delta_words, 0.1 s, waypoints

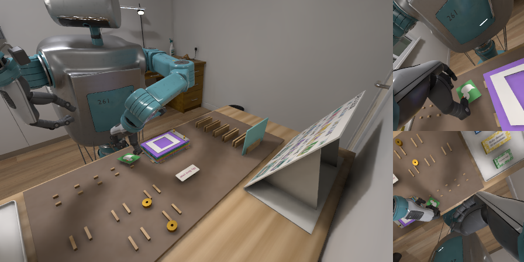R -335 218 433, 42 50 76, -28 87 -41, 12, tips 15 33 124, 21 61 125, 4 60 126. L -222 381 485, 0 100 0, 92 0 -40, 35, tips 15 -13 111, 15 -81 112, 6 -44 74. Base. Camera 1230, 2 52 86, 100 -4 0

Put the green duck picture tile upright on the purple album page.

R down 1 open 1t500500500i500500500m500501500 L down 2 away 1 tipleft 1t500500500i500500501m500500500 B500500500
